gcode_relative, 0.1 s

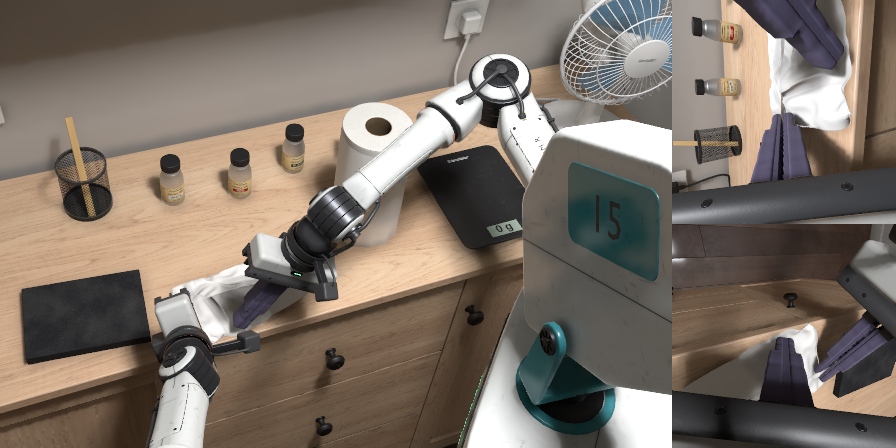R 506 -137 874, 40 27 -88, 74 47 48, 0. L 603 -128 868, 46 -70 -55, -51 30 -81, 2. Camera 176 516 1962, 19 -62 -76, -92 -39 9

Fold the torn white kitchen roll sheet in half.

T1 G91 G1 X-0.6 Y0.8 Z-4.6
T2 G91 G1 X0.0 Y0.0 Z0.0 A0.0 B0.0 C0.0 S3.0
